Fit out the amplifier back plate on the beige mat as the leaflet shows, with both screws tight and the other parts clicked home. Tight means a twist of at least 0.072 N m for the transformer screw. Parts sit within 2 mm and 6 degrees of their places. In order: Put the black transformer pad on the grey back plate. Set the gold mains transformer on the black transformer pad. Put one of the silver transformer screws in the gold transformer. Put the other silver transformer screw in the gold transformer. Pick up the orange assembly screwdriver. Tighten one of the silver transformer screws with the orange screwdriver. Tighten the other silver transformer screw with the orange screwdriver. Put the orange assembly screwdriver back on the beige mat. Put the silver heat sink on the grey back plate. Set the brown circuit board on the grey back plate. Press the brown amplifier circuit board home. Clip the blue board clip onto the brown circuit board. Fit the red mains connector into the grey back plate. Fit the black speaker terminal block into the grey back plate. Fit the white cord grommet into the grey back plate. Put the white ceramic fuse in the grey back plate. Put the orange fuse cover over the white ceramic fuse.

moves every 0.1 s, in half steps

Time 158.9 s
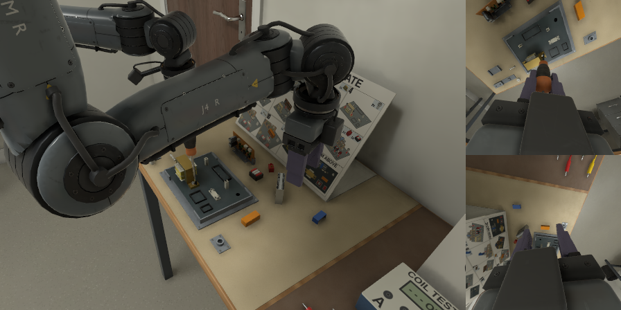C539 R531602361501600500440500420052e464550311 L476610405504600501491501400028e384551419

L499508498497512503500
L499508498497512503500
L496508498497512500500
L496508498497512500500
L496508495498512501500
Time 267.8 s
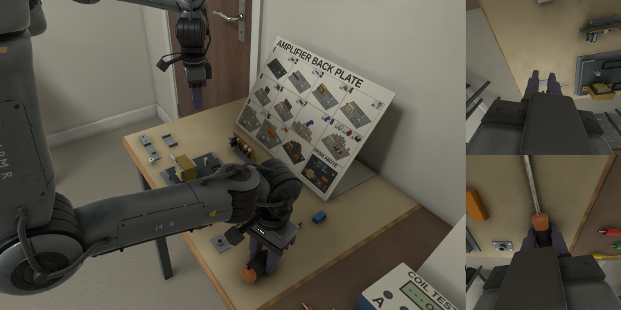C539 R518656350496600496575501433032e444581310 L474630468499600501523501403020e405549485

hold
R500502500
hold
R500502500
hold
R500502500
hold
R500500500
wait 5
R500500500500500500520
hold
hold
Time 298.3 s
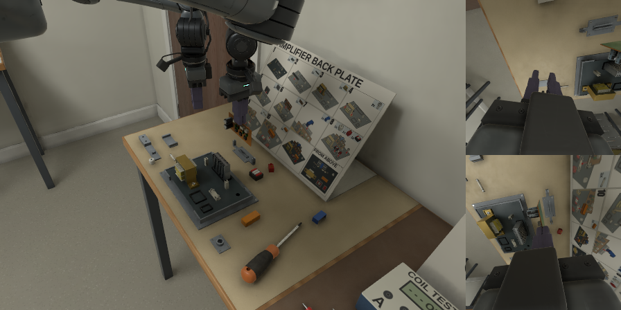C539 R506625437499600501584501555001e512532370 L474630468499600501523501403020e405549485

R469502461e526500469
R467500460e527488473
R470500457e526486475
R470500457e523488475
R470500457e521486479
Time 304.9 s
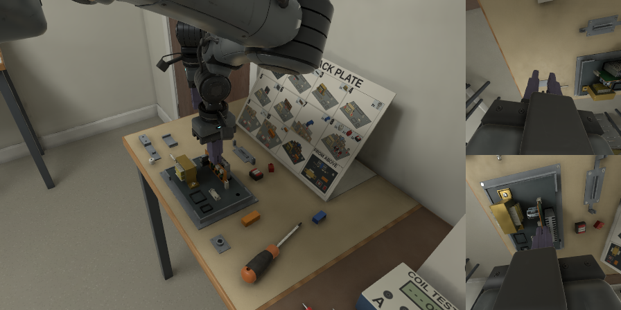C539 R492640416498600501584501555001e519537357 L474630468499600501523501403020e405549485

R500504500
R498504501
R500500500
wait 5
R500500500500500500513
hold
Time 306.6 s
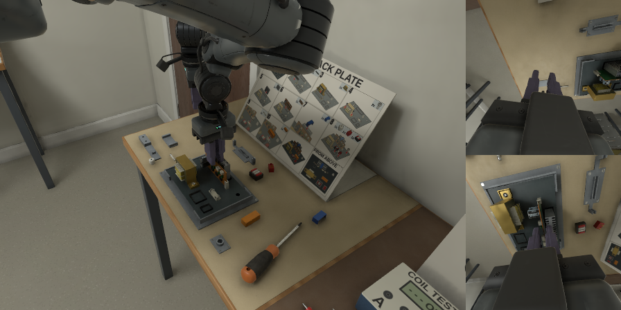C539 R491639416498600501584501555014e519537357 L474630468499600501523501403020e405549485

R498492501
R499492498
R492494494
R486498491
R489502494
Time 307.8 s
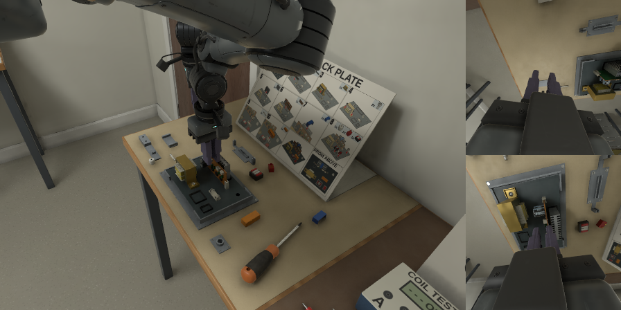C539 R489638415498600501584501555014e519537356 L474630468499600501523501403020e405549485

hold
R499502498
R500502500
hold
R500502500
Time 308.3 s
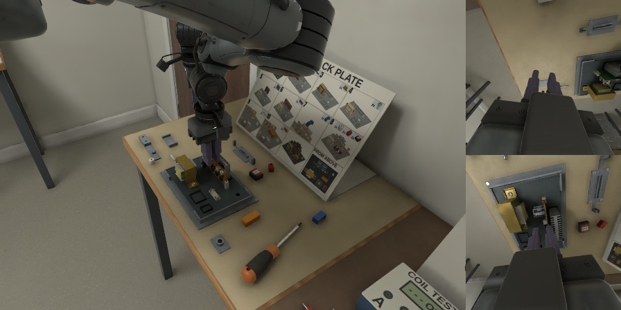C539 R489639415498600501584501555014e519537356 L474630468499600501523501403020e405549485

hold
R500504500
hold
R500502500
hold
R499502498
hold
R499504498
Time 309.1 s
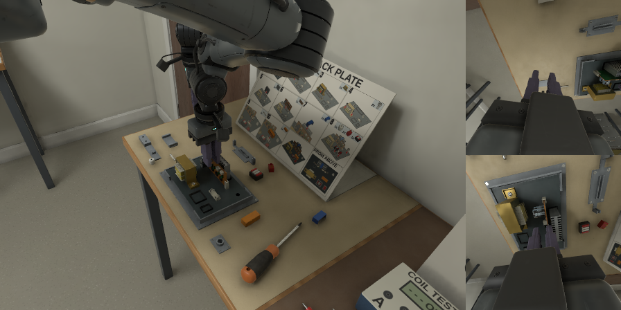C539 R489640414498600501584501555014e519538356 L474630468499600501523501403020e405549485

hold
R500504500
R500504500
R500506500
hold
R499508498
hold
R499510498
hold
R499512498
hold
R499514498
hold
R499516498
hold
R498500501500500500500
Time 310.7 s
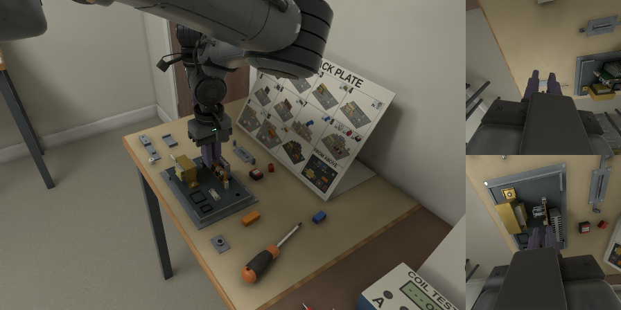C539 R489640414499600501584500555014e519538356 L475630468499600501523501403020e405549485

hold
R500502500
hold
hold
hold
R505482496500500500532
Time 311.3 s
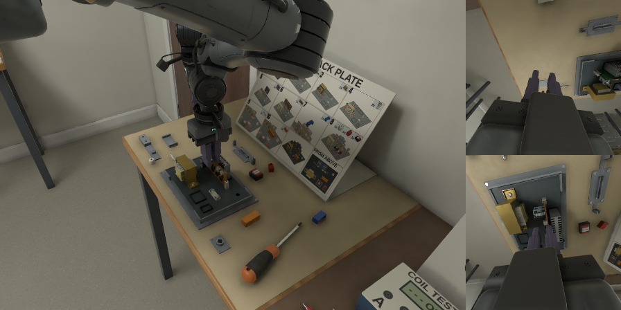C539 R489640415499600501584500555014e519538356 L474630468499600501523501403020e405549485

R513468494
R538476485500498500500
R561494473498496501500
R569502466498496501500
R568502465500496500500
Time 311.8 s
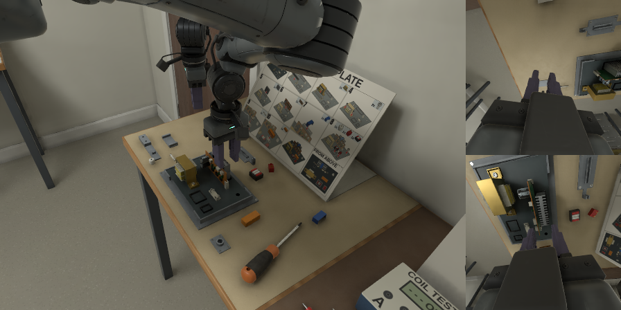C539 R501636409498600501583501556041e525534349 L474630468499600501523501403020e405549485

R564502467500496500500
R564504470500496500500
R569504469500496500500e519482464
R570506468500496500500e518480466
R572508466500496500500
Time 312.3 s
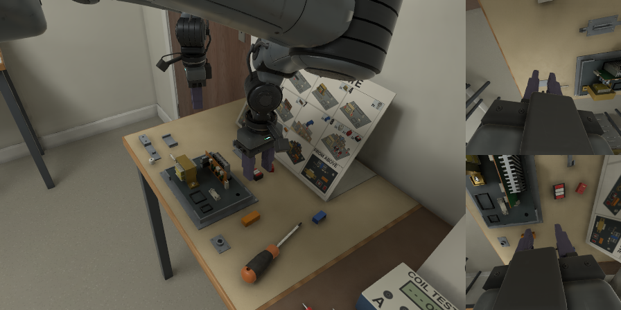C539 R518637401498600501580501559046e531529338 L474630468499600501523501403020e405549485

R570512468500494500500
R570512468
R569508466500496500500
R569504463502496499500
R568502462502496499500
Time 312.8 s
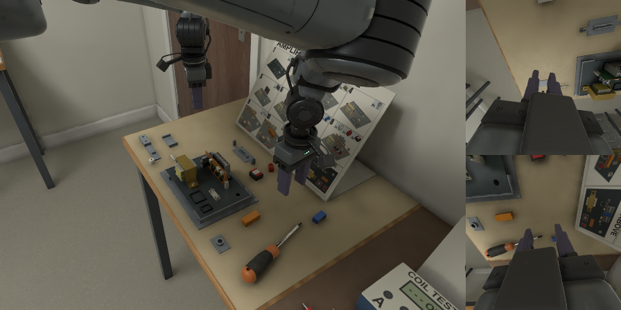C539 R539639391498600501578501563046e533527330 L474630468499600501523501403020e405549485

R566506466500496500500
R563514472500496500500
R547536480
R528554486e487524519
R513556491e486526523
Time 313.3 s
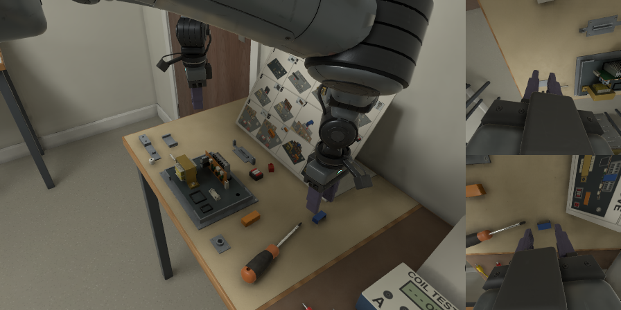C539 R554647384498600501576501565046e533530330 L474630468499600501523501403020e405549485

R508544493
R505524496
hold
hold
hold
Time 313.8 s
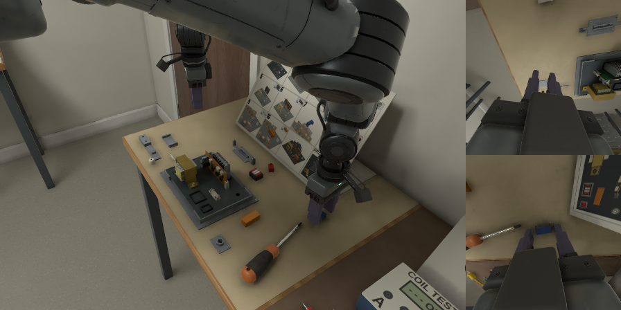C539 R555653383498600501576501565046e531533332 L474630468499600501523501403020e405549485

hold
R498504501
R500510503
R501512502
R500510500
hold
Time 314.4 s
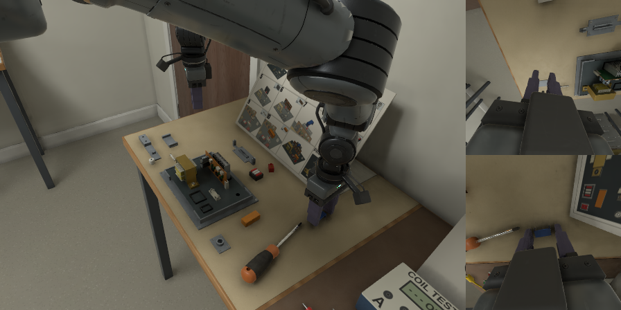C539 R555655383498600501576501565046e530534334 L474630468499600501523501403020e405549485

hold
hold
R502500499500498500493
hold
R499500498500500500500
hold
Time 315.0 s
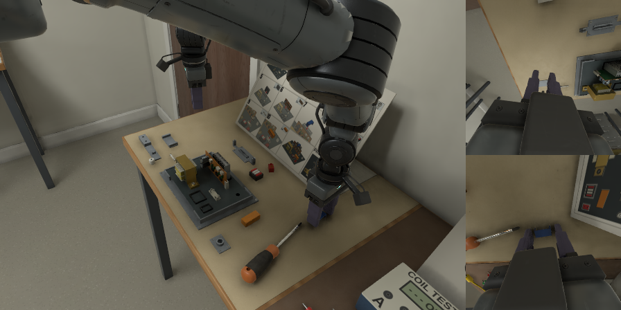C539 R555655383498600501575501566043e530535334 L474630468499600501523501403020e405549485

hold
R500500500500500500493
hold
R500500500500500500493
hold
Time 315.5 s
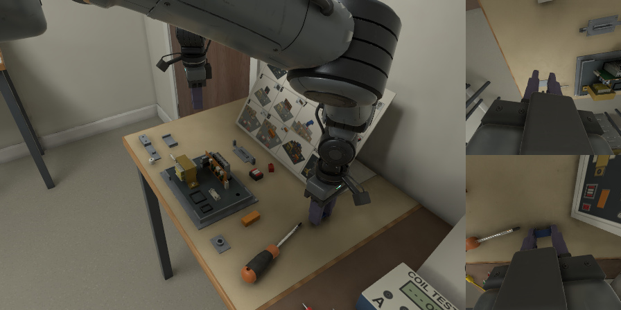C539 R555655383498600501575501566032e530535334 L474630468499600501523501403020e405549485

hold
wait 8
R499482498
R496464498
R490448501
R475440508
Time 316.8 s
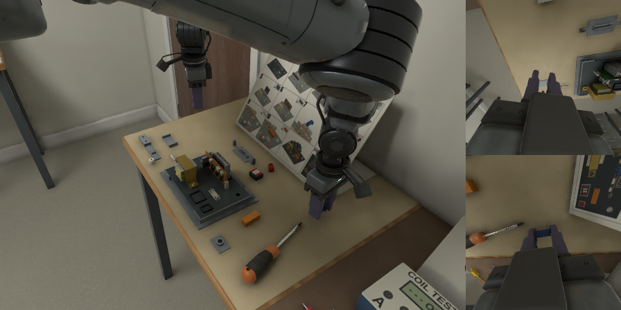C539 R553648383499600501575500566032e533530329 L474630468499600501523501403020e405549485

R456454520500504500500
R442474527498506501500
R434486531498506501500
R437490534e497500518
R437488534500504500500e496500522
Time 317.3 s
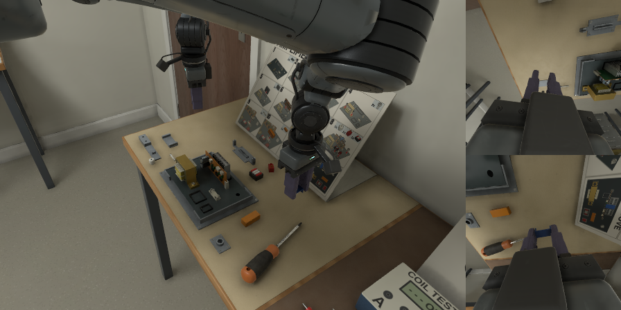C539 R540640389499600501578501563032e534528330 L474630468499600501523501403020e405549485

R436484533500506500500e494502521
R436482533501506502500e494504524
R436484533498504501500
R437482531498504501500
R434484534500506500500
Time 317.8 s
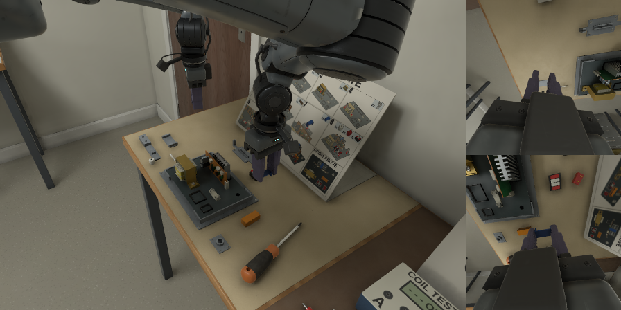C539 R520635399498600501581501559032e532529337 L474630468499600501523501403020e405549485

R436486533500506500500
R440488534500504500500
R442490537500504500500
R441492539500504500500
R440496544
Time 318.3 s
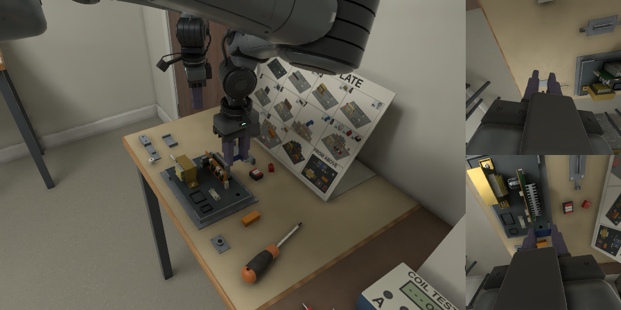C539 R503632409499600501584501555032e527532347 L474630468499600501523501403020e405549485

R446502547e471508555
R462516536e475508541
R483524520
R494518505
hold
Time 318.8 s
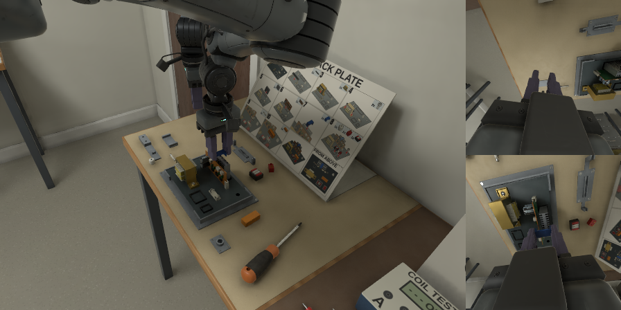C539 R494636417498600501584501555032e520535357 L474630468499600501523501403020e405549485

hold
R501500502
R501502502
R501506502
R500508500
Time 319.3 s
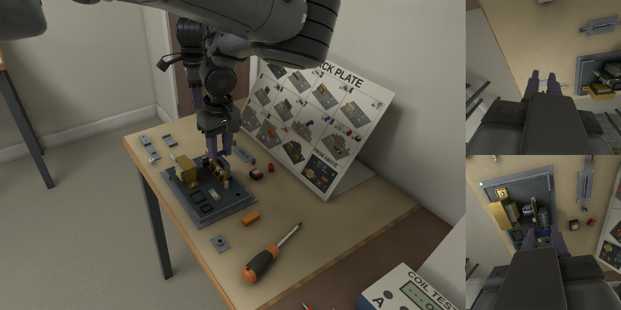C539 R495636417499600501584501555032e520535357 L474630468499600501523501403020e405549485

R500506500
hold
hold
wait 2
R498500501
R500502503
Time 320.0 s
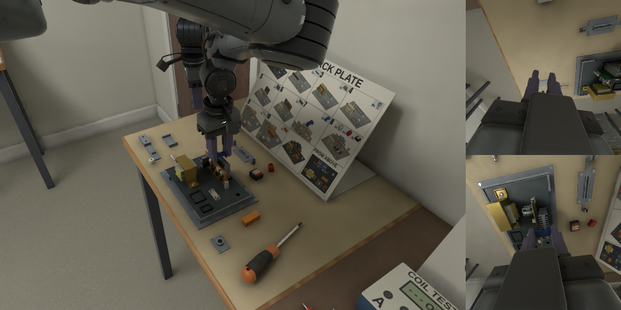C539 R495637417499600501584501555032e520535357 L474630468499600501523501403020e405549485

hold
R500502500
R497504500
hold
R500502500
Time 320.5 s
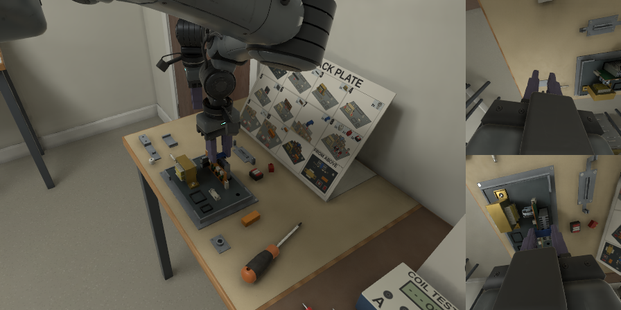C539 R494638417498600501584501555032e519536357 L474630468499600501523501403020e405549485

R501502502
hold
R500504500
R500504500
R500504500
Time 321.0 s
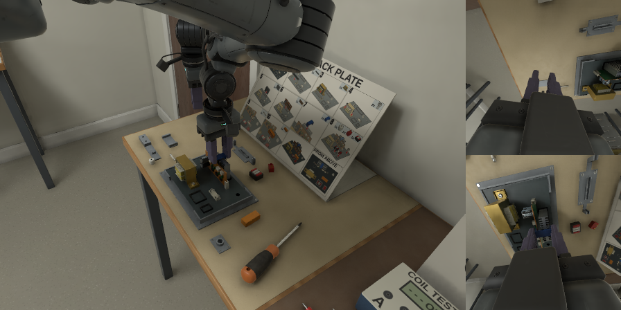C539 R494639417498600501584501555032e519536357 L474630468499600501523501403020e405549485

hold
R500504500
hold
R498502501
hold
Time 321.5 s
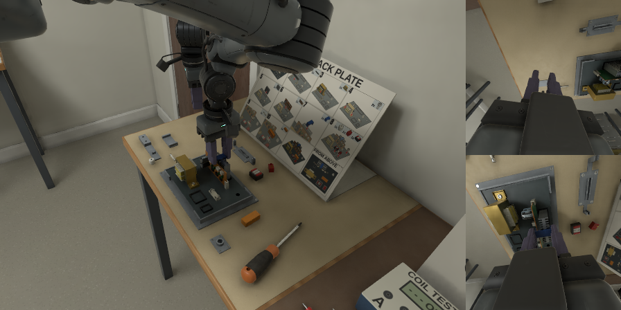C539 R494640418499600501584501555032e519537357 L474630468499600501523501403020e405549485

R500502500
hold
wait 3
R502502499
hold
R502502499
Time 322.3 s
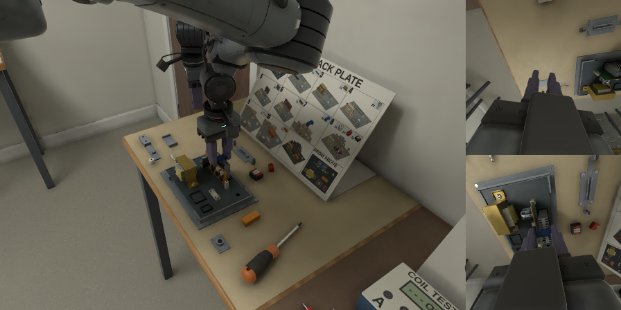C539 R494640418499600501584501555032e519537357 L474630468499600501523501403020e405549485

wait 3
R500502500
hold
R500502500
hold
R500502500
hold
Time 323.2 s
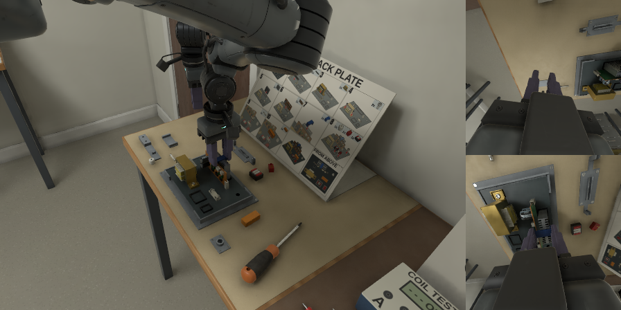C539 R495641417498600501584501555032e519537357 L474630468499600501523501403020e405549485

R500502500
R500504500
hold
R500504500
hold
R500506500
hold
hold
R500508500
hold
R502510499
hold
R502512499
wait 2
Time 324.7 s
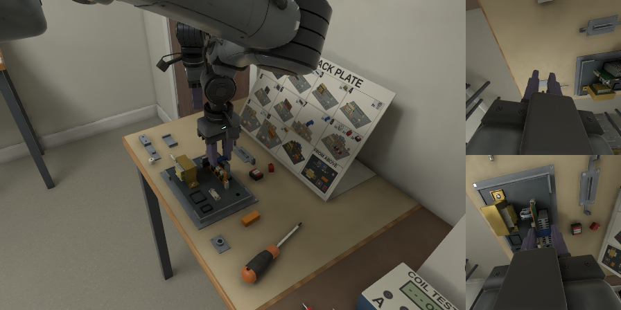C539 R495641417498600501584501555032e518537357 L474630468499600501523501403020e405549485

R502514499
hold
R500500500
hold
hold
hold
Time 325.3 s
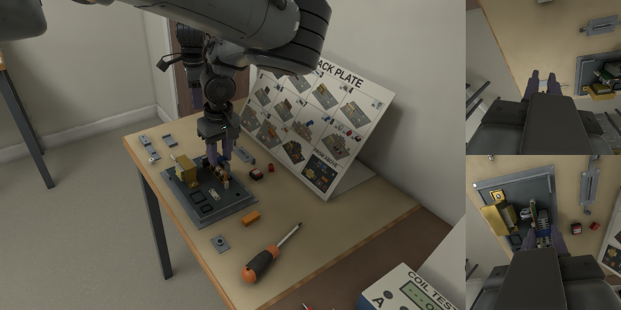C539 R495641417499600501584501555032e518537357 L474630468499600501523501403020e405549485

hold
hold
hold
R502498499
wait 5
R500500500
hold
hold
hold
R502500499500500500515
R500498500500500500510
hold
hold
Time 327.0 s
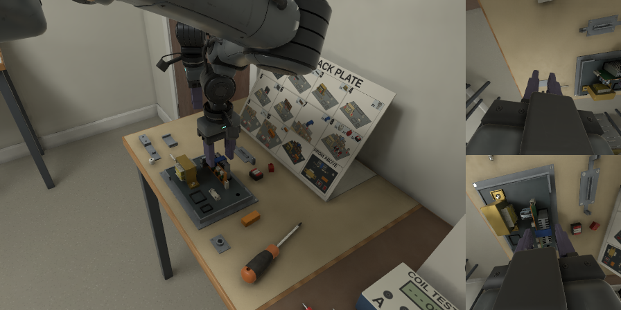C539 R495641417499600501584501555042e518537357 L474630468499600501523501403020e405549485

hold
R500500500
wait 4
R500484500
R503472500
R525474507
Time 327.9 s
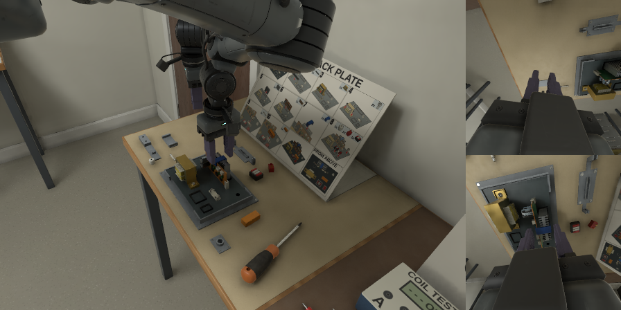C539 R495638417499600501584501555042e520536357 L474630468499600501523501403020e405549485

R544484514500502500493
R554494516500512500500
R554502513500522500500
R553504512500528500500
R552506513500530500492
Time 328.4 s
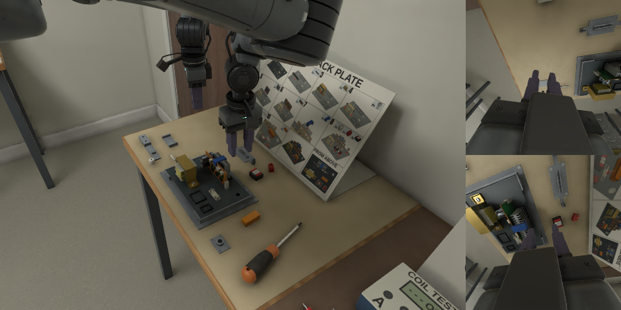C539 R509636421499600501591501542035e521534357 L474630468499600501523501403020e405549485

R549506513500532500500
R546504513500532500500
R549506510500530500500
R548508509502530499500
R542518508502526499500
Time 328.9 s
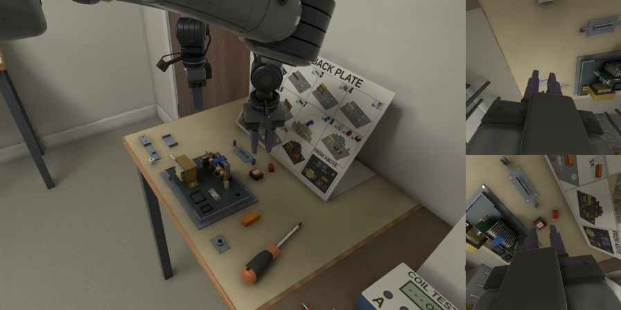C539 R521637423499600501599501516027e519535359 L474630468499600501523501403020e405549485

R533530511500518500500
R523544511
R516556510500502500500
R508550506
R505536506
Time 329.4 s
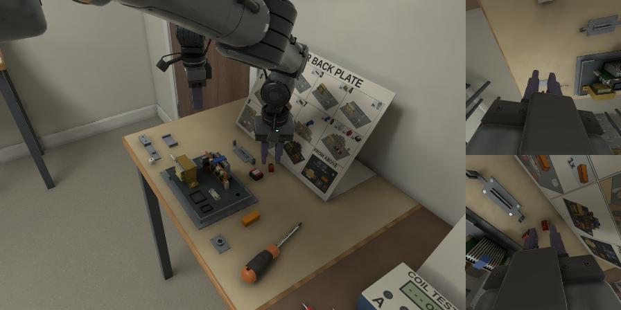C539 R528650426498600501600502504027e508540368 L474630468499600501523501403020e405549485

R505518503
R503506500
hold
hold
hold
